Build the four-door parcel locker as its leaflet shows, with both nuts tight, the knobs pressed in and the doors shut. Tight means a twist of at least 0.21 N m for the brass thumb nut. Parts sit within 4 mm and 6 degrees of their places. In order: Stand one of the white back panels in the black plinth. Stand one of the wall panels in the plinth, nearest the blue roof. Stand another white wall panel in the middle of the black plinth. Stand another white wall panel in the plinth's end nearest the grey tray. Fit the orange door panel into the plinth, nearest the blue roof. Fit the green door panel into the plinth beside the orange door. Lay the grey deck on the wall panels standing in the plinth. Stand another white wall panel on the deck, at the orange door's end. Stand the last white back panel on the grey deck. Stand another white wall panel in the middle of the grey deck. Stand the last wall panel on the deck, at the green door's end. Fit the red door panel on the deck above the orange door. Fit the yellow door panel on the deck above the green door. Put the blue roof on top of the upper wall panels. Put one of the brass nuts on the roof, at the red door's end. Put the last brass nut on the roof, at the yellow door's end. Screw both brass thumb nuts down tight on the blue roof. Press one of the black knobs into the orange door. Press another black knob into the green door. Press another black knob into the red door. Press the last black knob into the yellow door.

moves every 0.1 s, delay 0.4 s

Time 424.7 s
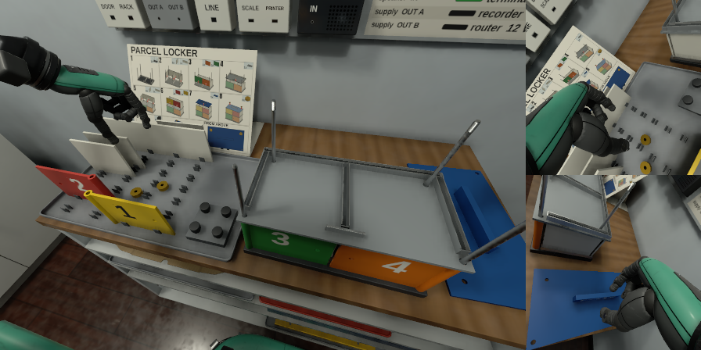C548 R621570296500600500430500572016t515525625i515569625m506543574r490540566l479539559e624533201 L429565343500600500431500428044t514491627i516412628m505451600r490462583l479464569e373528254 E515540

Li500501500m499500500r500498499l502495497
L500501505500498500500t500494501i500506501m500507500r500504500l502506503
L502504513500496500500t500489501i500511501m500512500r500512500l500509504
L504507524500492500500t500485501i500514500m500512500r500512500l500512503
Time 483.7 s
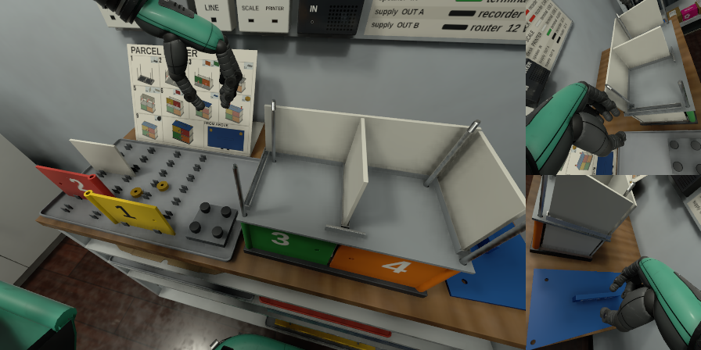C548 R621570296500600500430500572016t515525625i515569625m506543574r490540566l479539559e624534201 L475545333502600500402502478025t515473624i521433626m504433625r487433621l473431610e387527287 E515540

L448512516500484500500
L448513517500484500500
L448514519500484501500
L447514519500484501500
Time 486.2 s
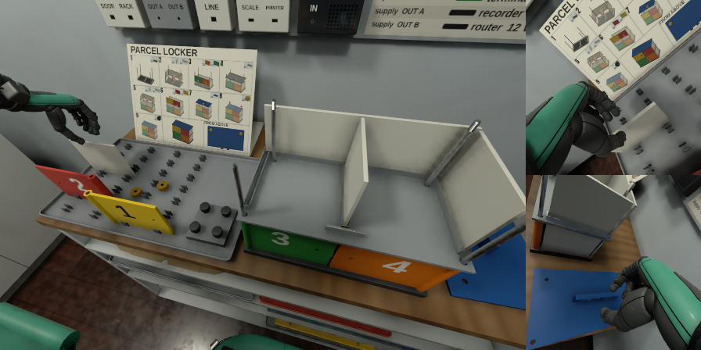C548 R621570296500600500430500572016t515525625i515569625m506543574r490540566l479539559e624533201 L383583365500600500465500406025t515473624i521433626m504433625r487433621l473431610e374533260 E515540

L499511500
L499509500
L500508499
hold
L500502500
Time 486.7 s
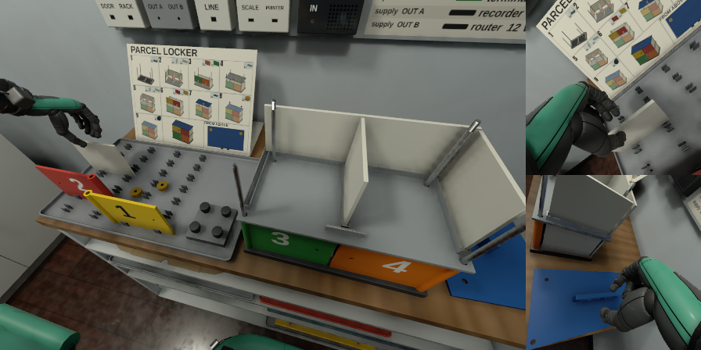C548 R621570296500600500430500572016t515525625i515569625m506543574r490540566l479539559e624533201 L383586365500600500466500406025t515473624i521433626m504433625r487433621l473431610e374533260 E515540

hold
hold
L500499500t500498500i500504500m500503500r500502500l500503500
Lt500496500i500506500m500505500r500504500l500505500
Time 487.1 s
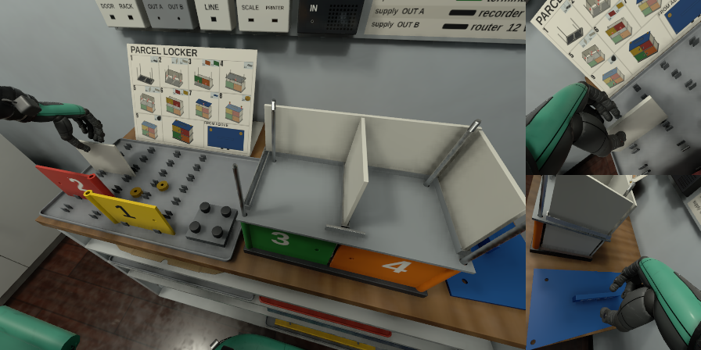C548 R621570296500600500430500572016t515525625i515569625m506543574r490540566l479539559e624533201 L383589365500600500466500406025t515473624i521433626m504433625r487433621l473431610e374533260 E515540

Lt500496500i500506500m500505500r500504500l500505500
Lt500496501i500506500m500505500r500504500l500506500
Lt500497501i500506500m500505500r500504500l500506500
Lt500496500i500506500m500505500r500504500l500506500
Lt500494500i500507500m500505500r500505500l500506500
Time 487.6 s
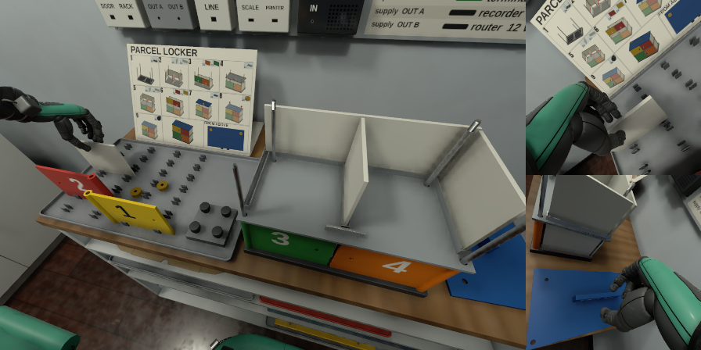C548 R621570296500600500430500572016t515525625i515569625m506543574r490540566l479539559e624533201 L383589365500600500466500406018t515471624i521438626m504437625r487435621l473434610e374533260 E515540

Lt499494500i500506500m500505500r500505500l500506500
Lt499496500i500504499m500506500r500505500l500505500
Lt500496498i500505498m500501499r500507500l500507500
Lt501490496i500506498m500500499r500508500
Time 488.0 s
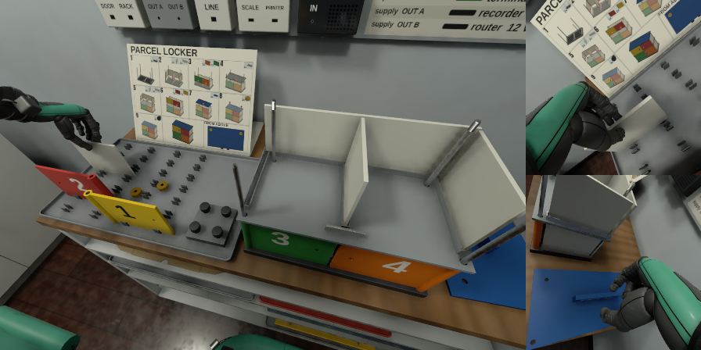C548 R621570296500600500430500572016t515525625i515569625m506543574r490540566l479539559e624533201 L383589365500600500466500406008t516466625i521445626m504443626r487440621l472441610e374533260 E515540

Lt502484494i500507497m500500498
Lt502483494i500505498r501502499
Li499505498r501503499
Lt502485495
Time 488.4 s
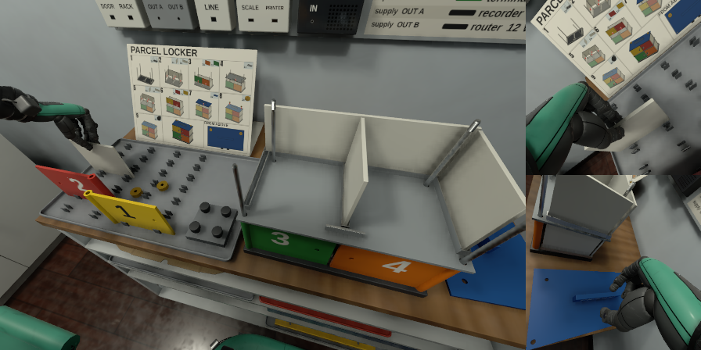C548 R621570296500600500430500572016t515525625i515569625m506543574r490540566l479539559e624533201 L383589365500600500466500406003t515466625i521449626m504447625r487448622l472449610e374533260 E515540

Lr500502499
hold
L500498500
L502490499
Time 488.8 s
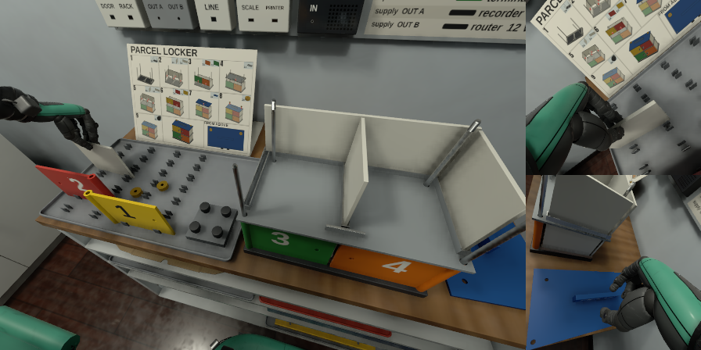C548 R621570296500600500430500572016t515525625i515569625m506543574r490540566l479539559e624533201 L383589365500600500466500406002t515465625i521450626m504448624r487449622l472451610e374533260 E515540

L505480497
L511472495500504500500
L518469492500509500500
L529467489500514500500
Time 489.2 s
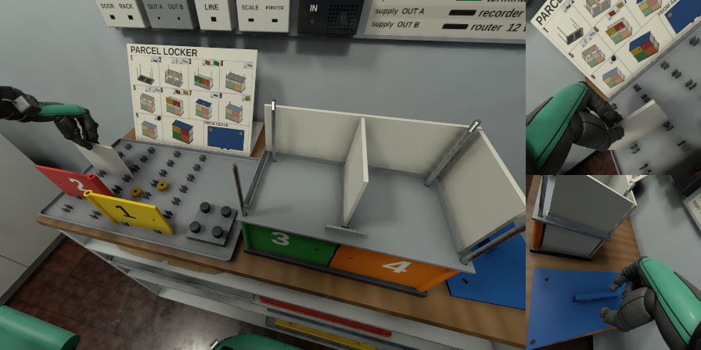C548 R621570296500600500430500572016t515525625i515569625m506543574r490540566l479539559e624533201 L383589365500600500466500406002t515465625i521449626m504448624r487449622l472451610e374533260 E515540

L537467486500517500500
L543469484499519499500e499502501
L545472483499519499500e500503503
L547473483500519499500
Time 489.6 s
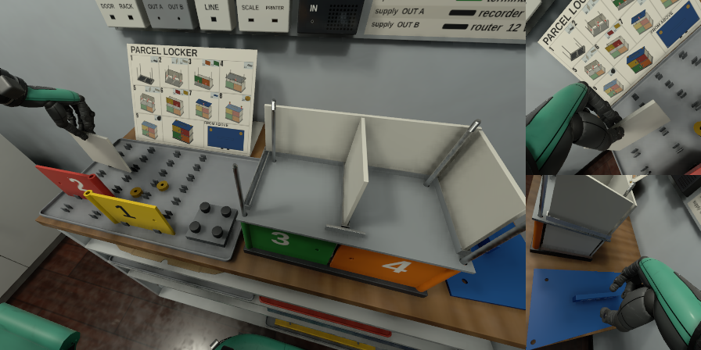C548 R621570296500600500430500572016t515525625i515569625m506543574r490540566l479539559e624533201 L388578363500600500458500409002t515465625i521449626m504448624r487449622l472451610e373533259 E515540

L547474483500520499500
L548475484499520499500
L548475484499520499500
L547475484500519499500
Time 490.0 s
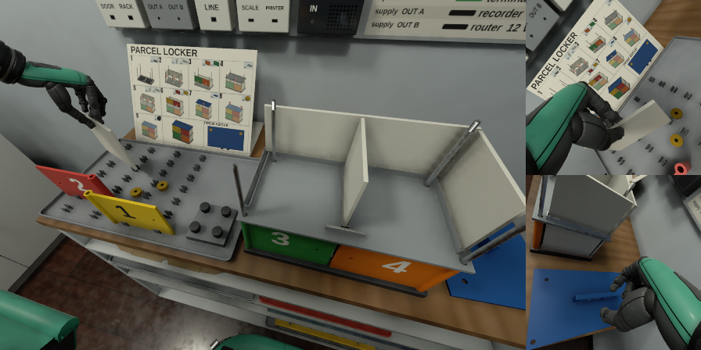C548 R621570296500600500430500571016t515525625i515569625m506543574r490540566l479539559e624534201 L405566356501600500437501423002t515465625i521449626m504448624r487449622l472451610e373533258 E515540

L545475483500519499500
L544474483500520500500
L544474483500520500500
L545474483500519499500
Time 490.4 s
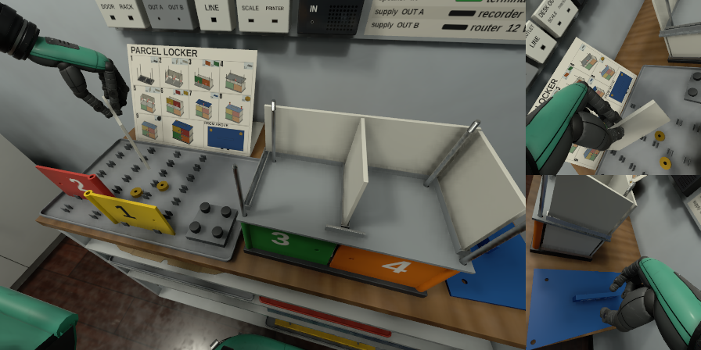C548 R621570296500600500430500572016t515525625i515569625m506543574r490540566l479539559e624534201 L425556350501600500418501443002t515465625i521449626m504448624r487449622l472451610e375532263 E515540

L546474483499519499500
L545473483499519499500i500504498r501503499e517490530
L545474484500519499500e519487531
Re500499500 L546473484500519499500e522485530
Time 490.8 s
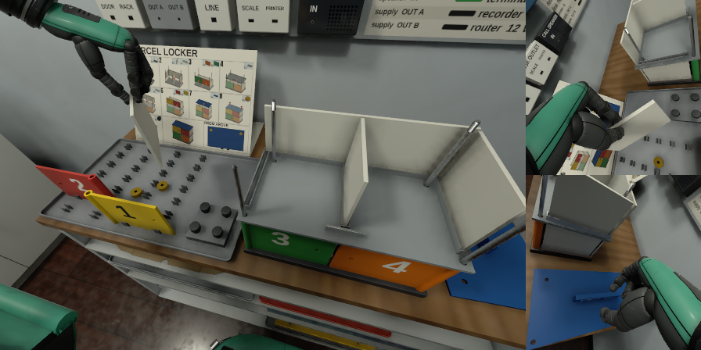C548 R621570296500600500430500572016t515525625i515569625m506543574r490540566l479539559e624534201 L443545343501600500405501468002t515465625i521449626m504448624r487449622l472451610e378531271 E515540

L546473484500520500500e528484531
L546473484500519500500
L544475484500519499500
L540477484500517499500
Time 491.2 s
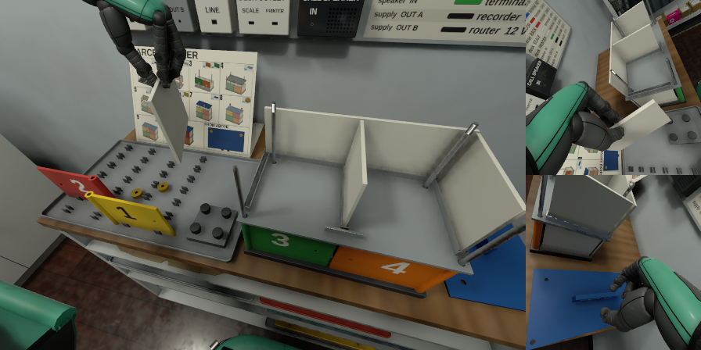C548 R621571297500600500430500572016t515525625i515569625m506543574r490540566l479539559e624534201 L461536336502600500400502494002t515465625i521449626m504448624r487450622l472451610e384528283 E515540

L535479486500516499500
L530482488500513499500
L525486491500511499500e523488512
L519489493500508500500
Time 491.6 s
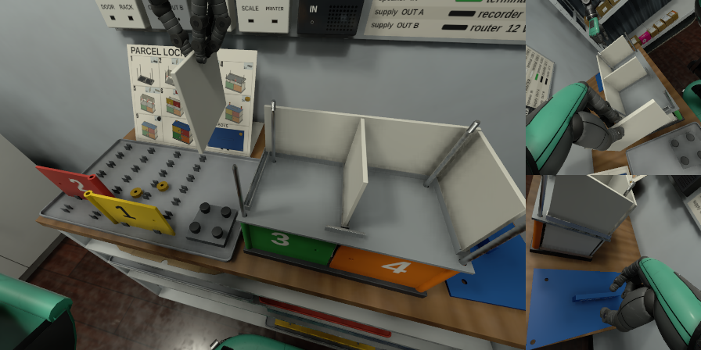C548 R621570297500600500430500572016t515525625i515569625m506543574r490540566l479539559e624534201 L479524329502600499402502521002t515465625i521449626m504448624r487450622l472451610e396521295 E515540

L514492495500505500500
L507495497500503500500
L502498499
hold
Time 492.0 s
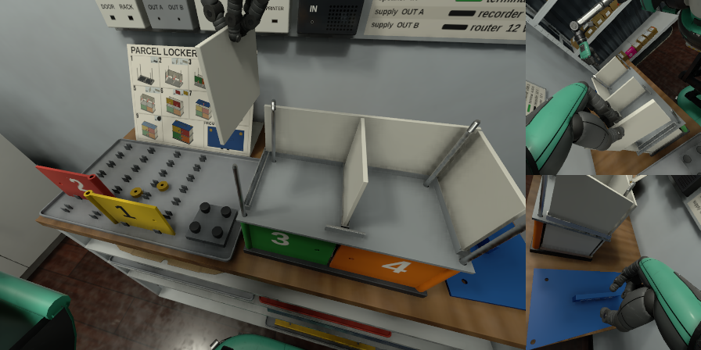C549 R621570296500600500430500571016t515525625i515569625m506543574r490540566l479539559e624533201 L491517324503600499408503539002t515465625i521449626m504448624r487450622l472451610e407515303 E515540

hold
L500501498502497499500
L500502496503494499500
L500506495504491500500
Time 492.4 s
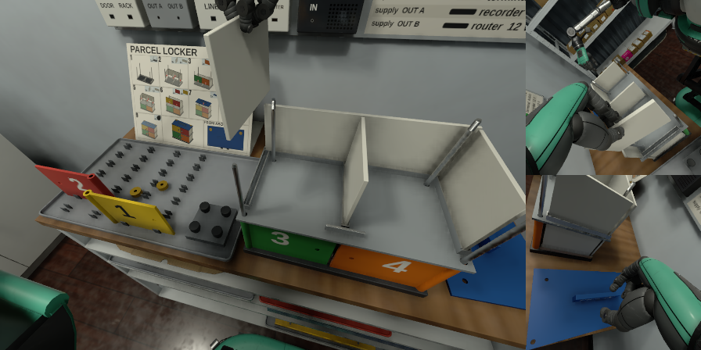C549 R621569296500600500430500572016t515525625i515569625m506543574r490540566l479539559e624533201 L494516323502600499409503542002t515465625i521449626m504448624r487450622l472451610e411513304 E515540

L501513494504491500500
L500530496
L500545499501498500500
L499550501e484518493
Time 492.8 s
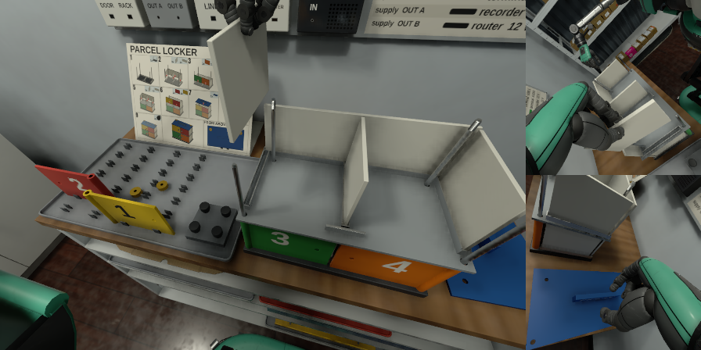C549 R621569296500600500430500572016t515525625i515569625m506543574r490540566l479539559e624533201 L494516323503600501407502537002t515465625i521449626m504448624r487450622l472451610e409514303 E515540

L500545500t503484495i500504498r501504498
L500536499
L500530499
L500521500
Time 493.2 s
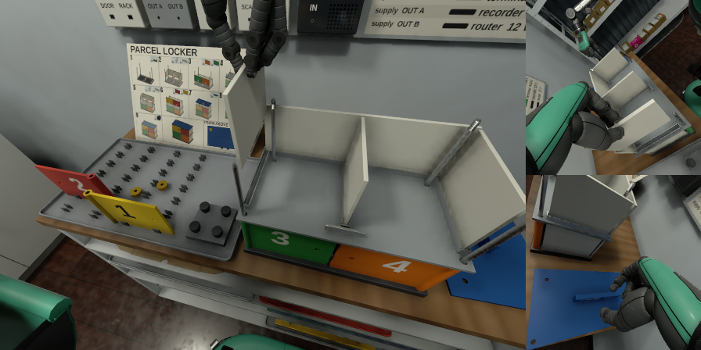C549 R621569296500600500430500572016t515525625i515569625m506543574r490540566l479539559e624533201 L494530322502600505405501531002t515465625i521449626m504448624r487450622l472451610e404519301 E515540

L500515500
L500507500
hold
hold
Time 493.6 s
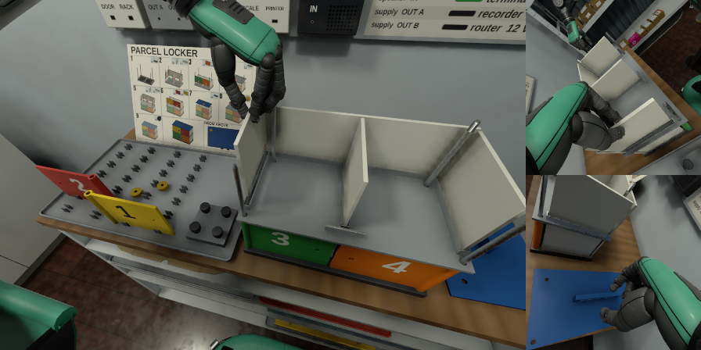C548 R621570297500600500430500572016t515525625i515569625m506543574r490540566l479539559e624534201 L494545322502600505405501531002t516465625i521449626m504448624r488451621l472451610e399525299 E515540

L500500500
L501501500499501500500
L501502501499503501500
L501502501499503501500
L501502501499502501500
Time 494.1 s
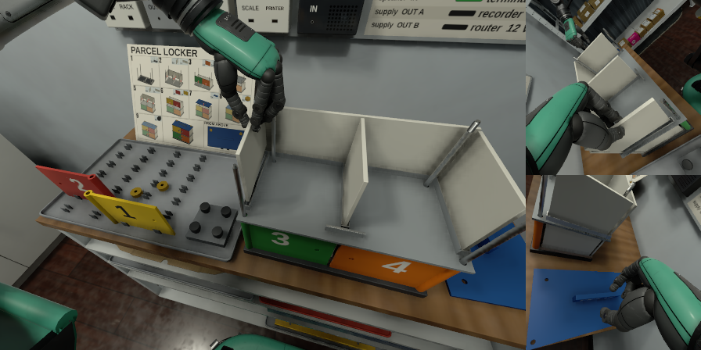C548 R621570296500600500430500572016t515525625i515569625m506543574r490540566l479539559e624534201 L494548322502600505405501531002t516465625i521449626m504448624r488451621l472451610e399526299 E515540

L500502500499501500500
L500503500
L499503500
L499503499
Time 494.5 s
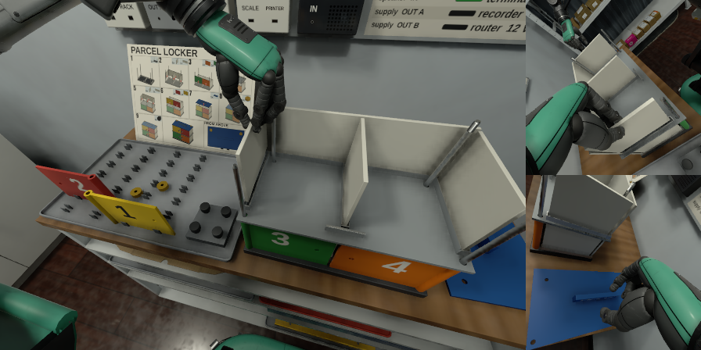C548 R621570296500600500430500572016t515525625i515569625m506543574r490540566l479539559e624534201 L495549322502600504406500533002t516465625i521449626m504448624r488451621l472451610e400526300 E515540

L499502498
L500502497
L500503498
L500504500499500500500
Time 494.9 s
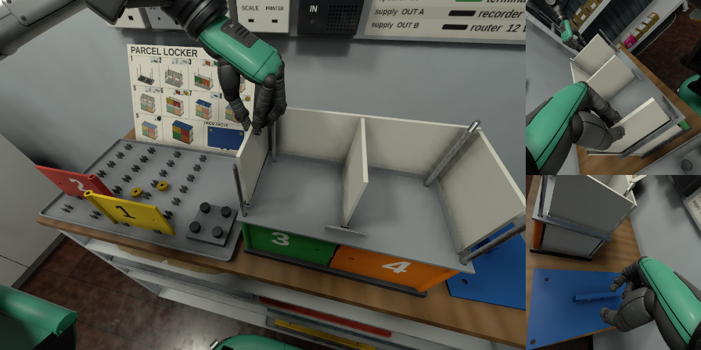C548 R621570296500600500430500572016t515525625i515569625m506543574r490540566l479539559e624534201 L495550322502600503406501534002t516465625i521449626m504448624r488451621l472451610e400527300 E515540

L500504502498500501500
L501503503498500501500
L501503503498500501500
L501503503498500500500
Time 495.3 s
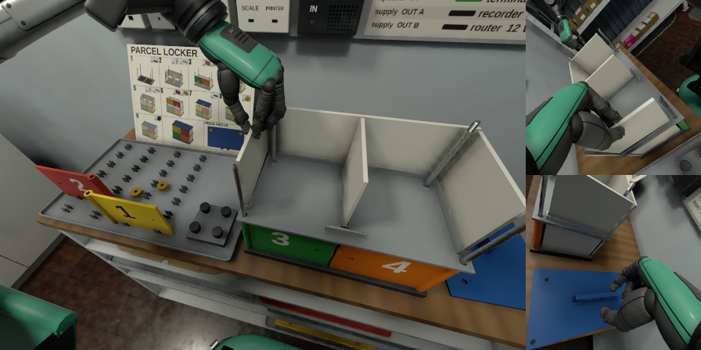C548 R621570296500600500430500572016t515525625i515569625m506543574r490540566l479539559e624534201 L495551322502600503406501534002t516465625i521449626m504448624r488451621l472451610e399527300 E515540

L501503503498500500500
L501504502
L500503501
L500502500
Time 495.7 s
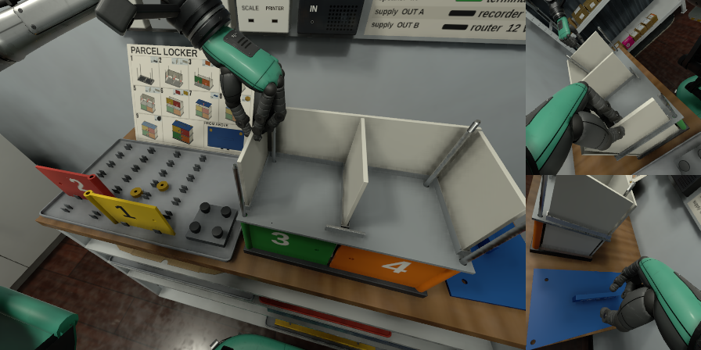C548 R621570296500600500430500572016t515525625i515569625m506543574r490540566l479539559e624534201 L495553323501600500406501534002t516465625i521449626m504448624r488451621l472451610e400528300 E515540

hold
hold
L500500500
hold
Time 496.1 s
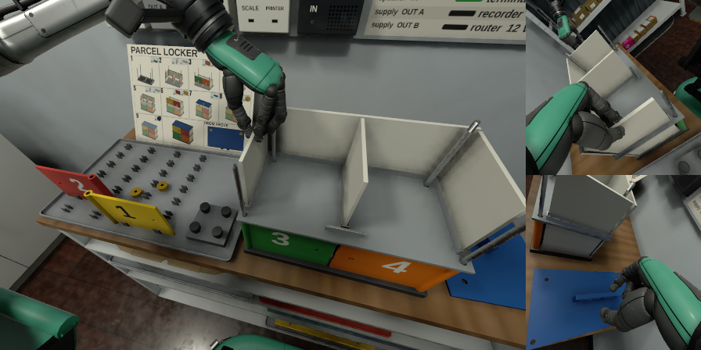C548 R621570297500600500430500572016t515525625i515569625m506543574r490540566l479539559e624534201 L495554323501600498406501534002t516465625i521449626m504448624r488451621l472451610e401529301 E515540

hold
hold
L500499500
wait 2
L500500500
Lt501488496i499503499r500502499
Lt500496499i500501500r500501500
Lt500501500i500499500m500499500r500499500
Lt500501500i500499500m500498500r500499500l500498500
Lt500502500i500498500m500497500r500498500l500497500
Lt500502500i500496501m500497500r500497500l500496500
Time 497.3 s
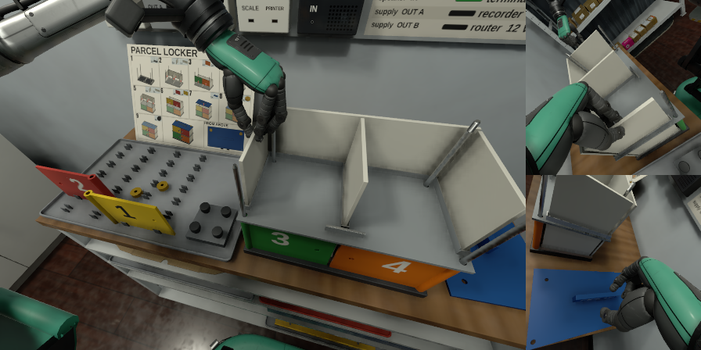C548 R621570297500600500430500572016t515525625i515569625m506543574r490540566l479539559e624534201 L495554323501600498406501534002t516465625i521448626m504448624r488451621l472451610e401529301 E515540

Lt500504500i500494500m500494501r500492500l500494500
Lt500509499i500484499m500489501r500486500l500483500
Lt499507499i500484499r500490500
Lt499502500i500489500m500494501r500491500l500490500
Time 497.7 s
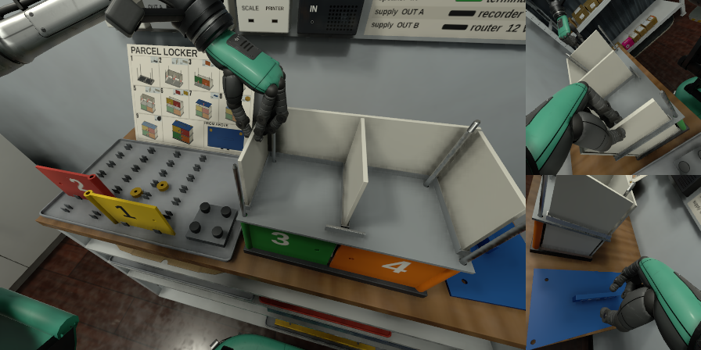C548 R621570296500600500430500572016t515525625i515569625m506543574r490540566l479539559e624534201 L495554323501600498406501534006t516469625i521449626m504445624r488449622l472449610e401529301 E515540

Lt499498500l500496499
Lm500499501
Li500501500m500499500
hold
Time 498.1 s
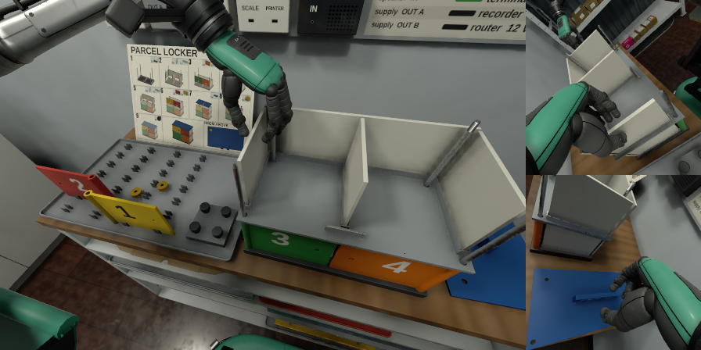C548 R621570296500600500430500572016t515525625i515569625m506543574r490540566l479539559e624534201 L495554323501600498406501534026t516476624i521434625m504435625r488437621l472433610e401529301 E515540

hold
hold
L500499500
L499495500
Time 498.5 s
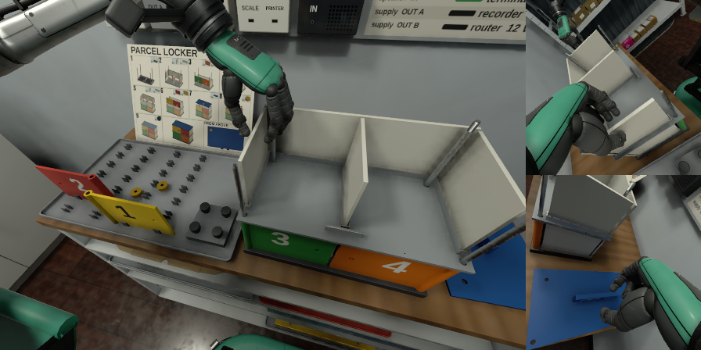C548 R621570296500600500430500572016t515525625i515569625m506543574r490540566l479539559e624534201 L495554323501600498406501534025t515474624i521433626m504433625r488433621l472431609e401529301 E515540

L499489500
L499480501
L500474501
L500472500
L500476499
L500485499
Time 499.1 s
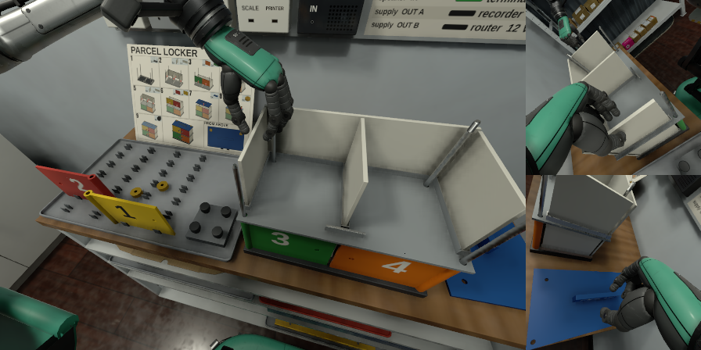C548 R621570296500600500430500572016t515525625i515569625m506543574r490540566l479539559e624534201 L495552324501600498406501534025t515474624i521433626m504433625r488433621l472431609e401528301 E515540

hold
L500499500499500500500
hold
hold
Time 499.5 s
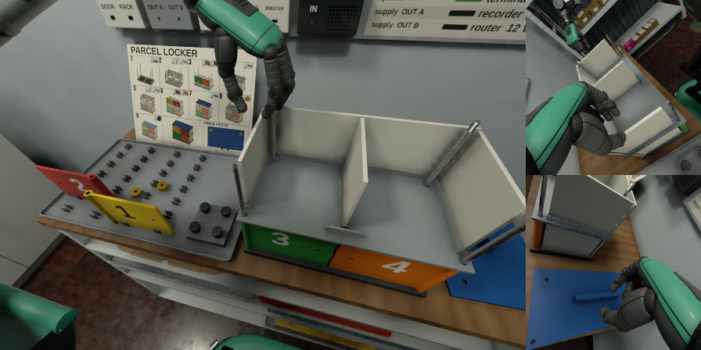C548 R621570296500600500430500572016t515525625i515569625m506543574r490540566l479539559e624534201 L495542324501600498406501534025t515474624i521433626m504433625r488433621l472431609e403525302 E515540

B499500500
B492500504
B478499511
L498499497 B462499519
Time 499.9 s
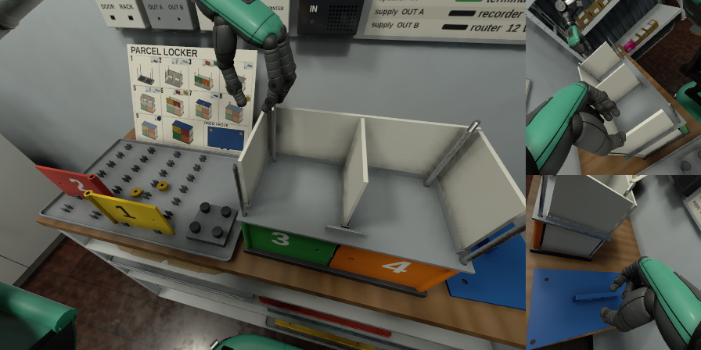C548 R621570296500600500430500572016t515525625i515569625m506543574r490540566l479539559e624534201 L495540324501600498406501534025t515474624i521433626m504433625r488433621l472431609e404524303 E515540

L497497493501500500500 B450498525
B442498528
B439497530
B442498528
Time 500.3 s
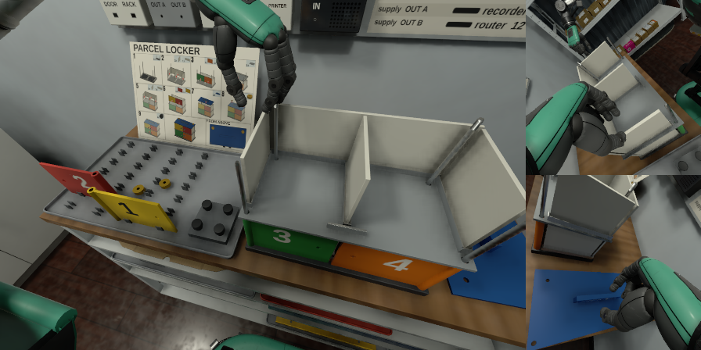C549 R621570296500600499430500571016t515525625i515569625m506543574r490540566l479539559e623533199 L495541323500600497406501534025t515474624i521433626m504433625r488433621l472431609e403524301 E515540

B451498525
B463499518
B478499511
hold
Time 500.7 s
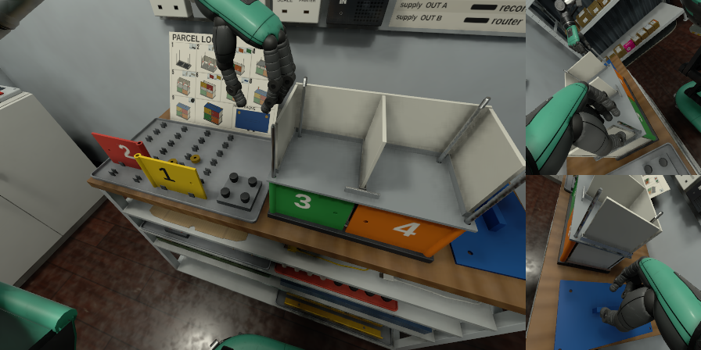C548 R621570297500600500430500572016t515525625i515569625m506543574r490540566l479539559e624534201 L495540324500600498406501534025t515474624i521433626m504433625r488433621l472431609e404525303 E515540

hold
hold
hold
hold
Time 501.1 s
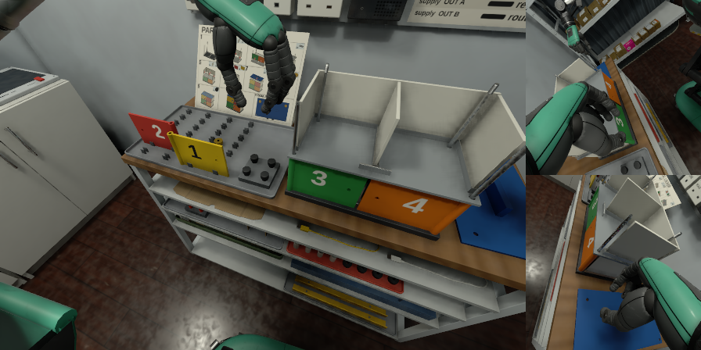C548 R621569297500600501430500572016t515525625i515569625m506543574r490540566l479539559e624534202 L495540324501600498406501534025t515474624i521433626m504433625r488433621l472431609e405525304 E515540

hold
hold
hold
hold
